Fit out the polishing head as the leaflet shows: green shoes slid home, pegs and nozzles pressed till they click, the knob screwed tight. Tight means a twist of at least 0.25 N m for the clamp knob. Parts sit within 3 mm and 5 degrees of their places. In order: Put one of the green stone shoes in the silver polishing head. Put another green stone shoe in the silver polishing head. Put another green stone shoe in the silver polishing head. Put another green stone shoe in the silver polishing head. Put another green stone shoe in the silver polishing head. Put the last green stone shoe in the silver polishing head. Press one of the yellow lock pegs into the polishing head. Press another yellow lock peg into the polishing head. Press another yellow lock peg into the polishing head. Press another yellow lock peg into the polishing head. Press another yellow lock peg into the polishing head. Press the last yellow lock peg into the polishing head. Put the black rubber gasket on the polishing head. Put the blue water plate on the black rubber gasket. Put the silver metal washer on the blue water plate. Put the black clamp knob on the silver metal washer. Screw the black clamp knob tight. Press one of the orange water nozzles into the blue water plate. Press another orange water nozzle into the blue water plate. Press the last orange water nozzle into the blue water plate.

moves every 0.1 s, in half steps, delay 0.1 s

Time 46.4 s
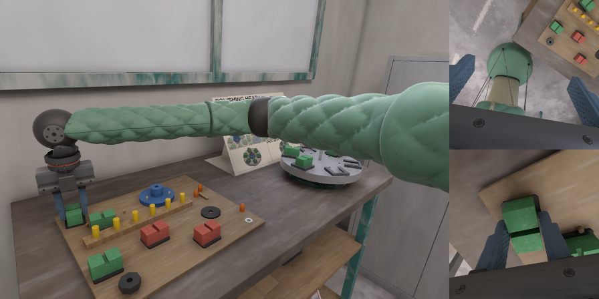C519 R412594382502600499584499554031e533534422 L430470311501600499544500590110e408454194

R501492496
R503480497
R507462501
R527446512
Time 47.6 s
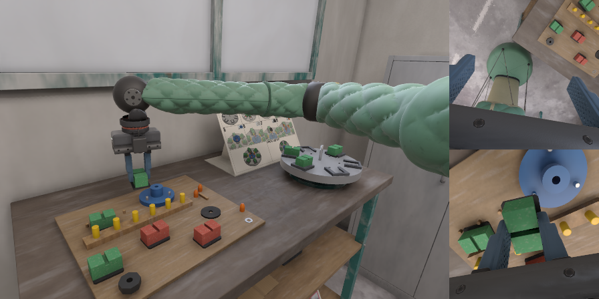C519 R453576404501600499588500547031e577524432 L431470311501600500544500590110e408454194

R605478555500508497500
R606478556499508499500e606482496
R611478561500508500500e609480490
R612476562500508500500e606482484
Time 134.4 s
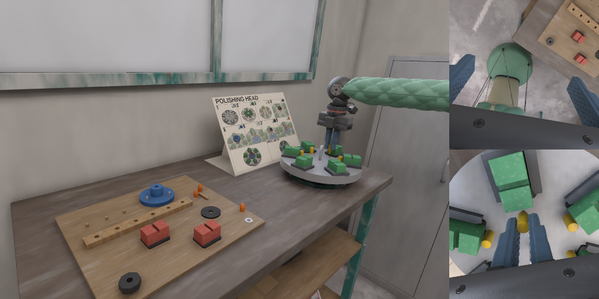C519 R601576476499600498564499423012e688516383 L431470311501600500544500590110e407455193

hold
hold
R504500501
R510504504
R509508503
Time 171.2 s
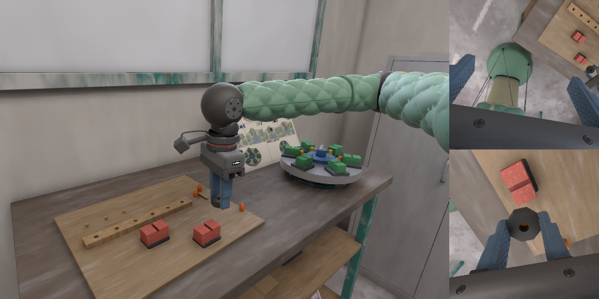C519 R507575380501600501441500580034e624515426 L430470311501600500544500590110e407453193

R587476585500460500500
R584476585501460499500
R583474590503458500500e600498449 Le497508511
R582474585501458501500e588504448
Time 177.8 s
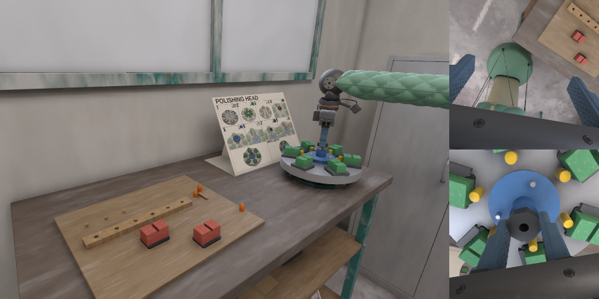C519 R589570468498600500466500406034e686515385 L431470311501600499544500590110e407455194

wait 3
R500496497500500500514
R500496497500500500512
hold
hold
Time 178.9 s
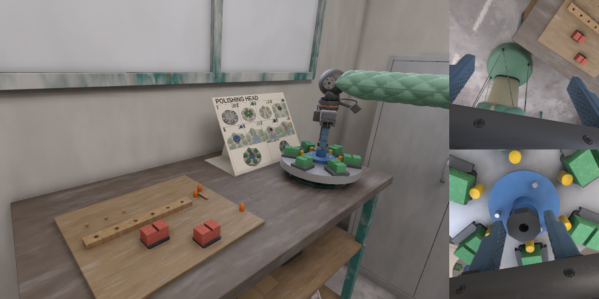C519 R589570468499600500484499401046e686514385 L431470311501600500544500590110e407455193

R500498497500404500500
R501496499500396500500e493502510
R501496499500390500500
R500496497500390500500e495502509
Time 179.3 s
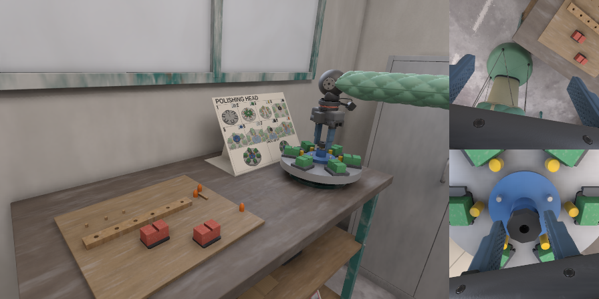C519 R589570467499600499558499418046e686514385 L431470311501600500544500590110e407455193

R501496496500390500500
R503496497499390501500e495502509
R501496499500392500500
R500496497500392500500e493502510
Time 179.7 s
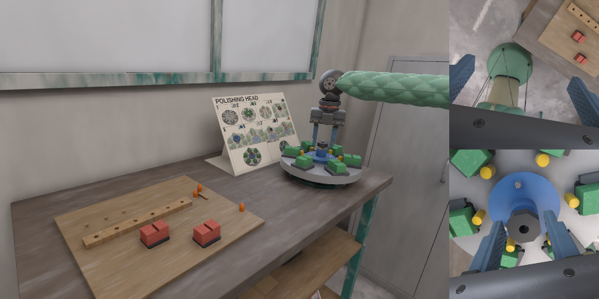C519 R590570467500600498599499488046e686514384 L431470311501600500544500590110e407455193

R500498497500390500500
R500498497500392500500e493502510
R500496497500390500500
R500494497500390500500e493502510
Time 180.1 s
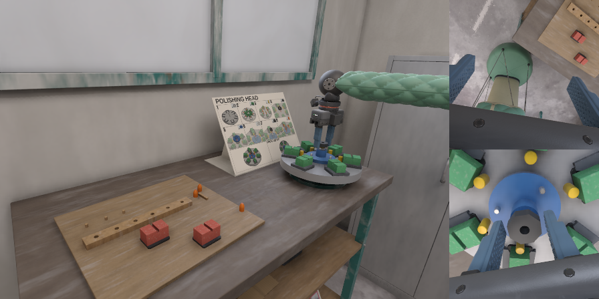C519 R590571466502600499575500567046e686514385 L431470311501600500544500590110e407455193

R501494496500394500500
R503496497500390500500e493502510
R501496499500392500500
R500496497500392500500e493502510
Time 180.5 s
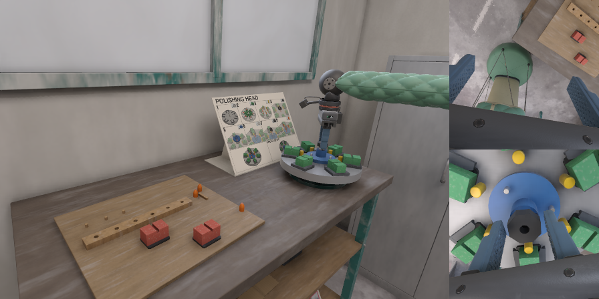C519 R591570467502600500501500600046e686514385 L431470311500600500544500590110e407455193

R500496497500392500500
R500496497500392500500e493502510
R500496497500392500500
R501496496501394501500e495502509
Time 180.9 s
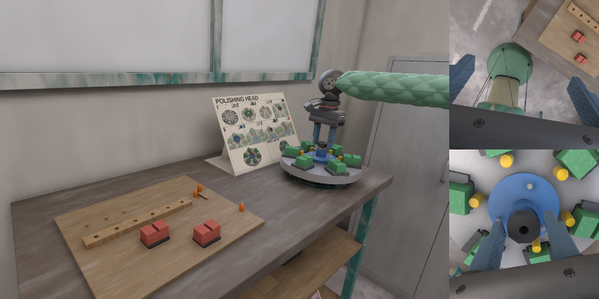C519 R590570467501600501427500569046e686514385 L431470311501600500544500590110e407455193

R501496496501390501500
R501496499500392500500e493502510
R501496499500392500500
R500498497500406500500e493502510
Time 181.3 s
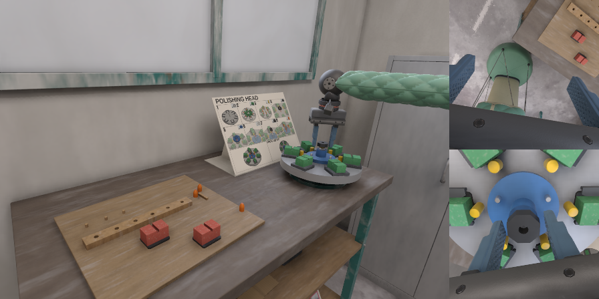C519 R590570468499600501400500493046e686515385 L431470311501600500544500590110e407455193

R501498496500426500500
R501496499500454500500
hold
hold
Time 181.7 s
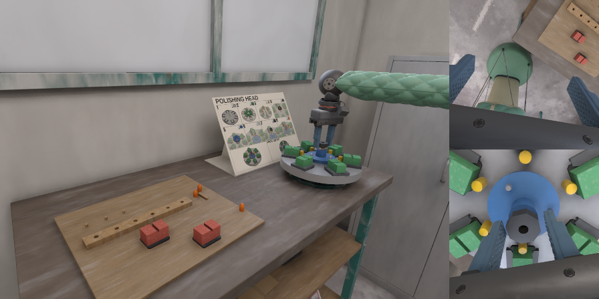C519 R590570468499600501410500457046e686514385 L431470311501600500544500590110e407455193

R501496496500500500476
hold
hold
hold
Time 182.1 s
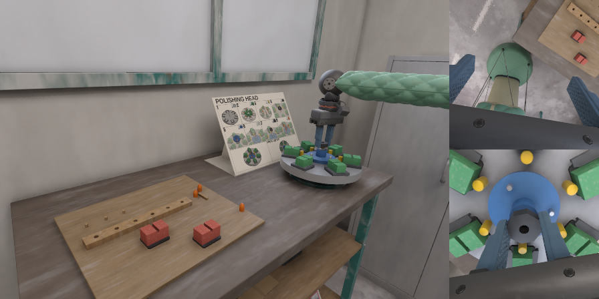C519 R590570468499600501410500457034e686514385 L431470311500600500544500590110e407455193

R500496497501502501500
R500496497501522501500
R500496497500550500500e493504510
R500496497500578500500
R500496497500598500500e493502510
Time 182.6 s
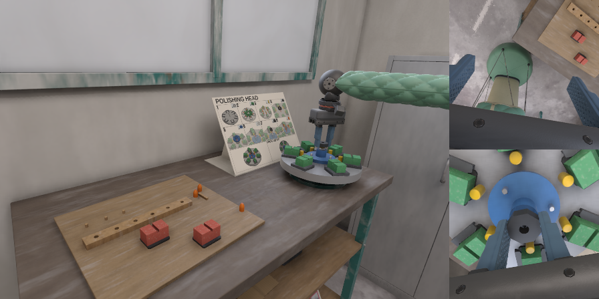C519 R590570468500600501400500491034e686514385 L431470311501600500544500590110e407455193

R500496497500608500500
R500496497500610500500e495502509
R500496497500608500500
R500496497500608500500e493502510
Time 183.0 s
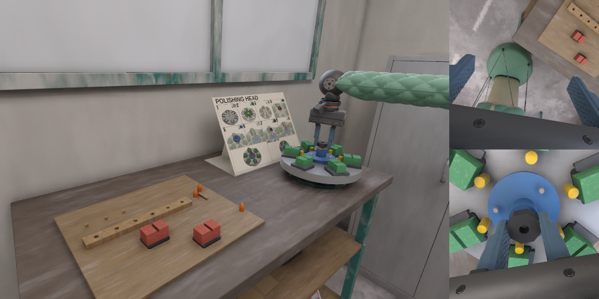C519 R591570467501600501426500567034e686514384 L431470311501600500544500590110e407455193

R500496497500610500500
R500496497500610500500e493502510
R500496497500608500500
R500496497500608500500e493502510
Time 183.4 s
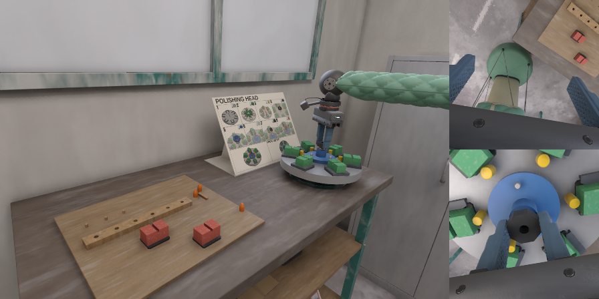C519 R591571467501600500501500600034e686514384 L431470311501600500544500590110e407455193

R500496497500608500500
R500498497500608500500e493502510
R500498497500608500500
R500498497500608500500e492502512
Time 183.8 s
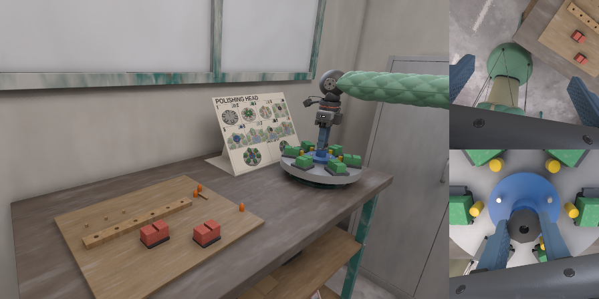C519 R590571466501600499574500567034e686514384 L431470311501600500544500590110e407455193

R500498497500610500500
R500498497500608500500e492502512
R500498497500608500500
R500498497500610500500e492504512
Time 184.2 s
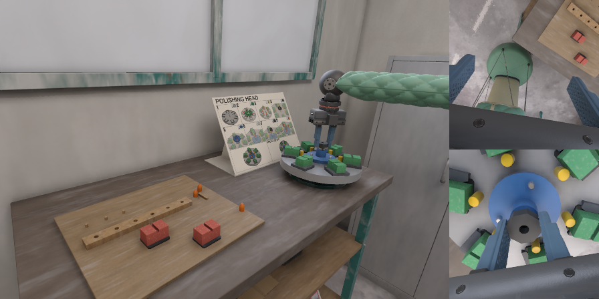C519 R590571467500600499599500490034e686514384 L431470311501600500544500590110e407455194

R500498497500608500500
R500498497500610500500e492502512
R500496497500608500500
R500496497500608500500e493502510
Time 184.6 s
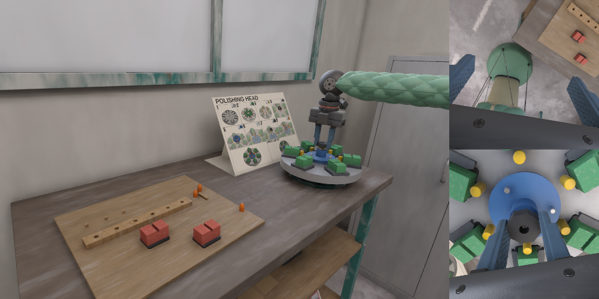C519 R589571467499600499559500419034e686514384 L431470311500600500544500590110e407455194

R500496497500608500500
R500496497500610500500e493502510
R500496497500594500500
R500496497500572500500
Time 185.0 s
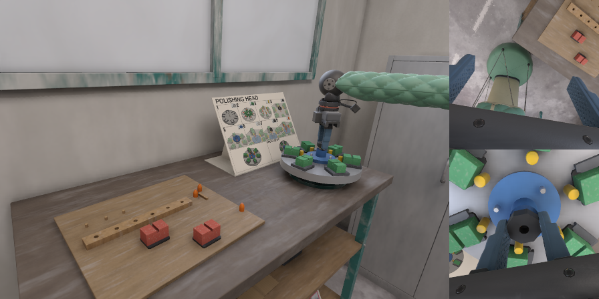C519 R590571468499600500486500401034e686514384 L431470311501600500544500590110e407455193

R500496497500546500500e493502510
hold
hold
R500496497500500500514
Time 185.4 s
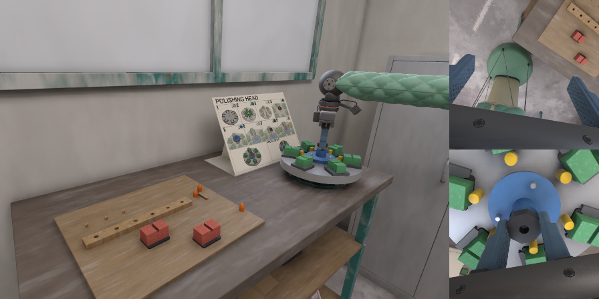C519 R590571468499600500466500406034e686515385 L431470311501600500544500590110e407455193

R500496497500500500512
hold
hold
R501496499500498500500
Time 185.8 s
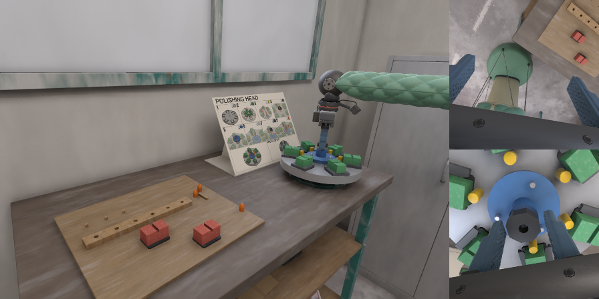C519 R589571468499600500466500406046e686515385 L430470311501600500544500590110e407455193

R501496499500478500500
R500496497500450500500
R501496496501422501500e495504509
R501496496501402501500
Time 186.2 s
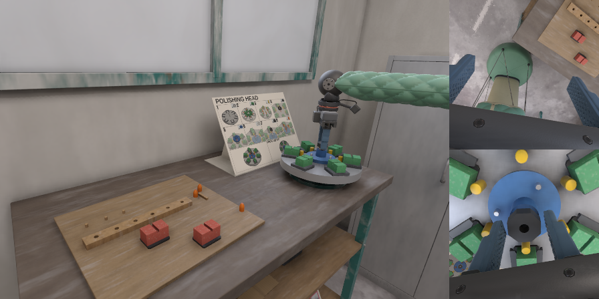C519 R589571467499600500501500400046e686515384 L431470311501600500544500590110e407455193

R503496497500394500500e493502510
R501496499499390499500
R500498497500390500500e492502512
R500498497500392500500
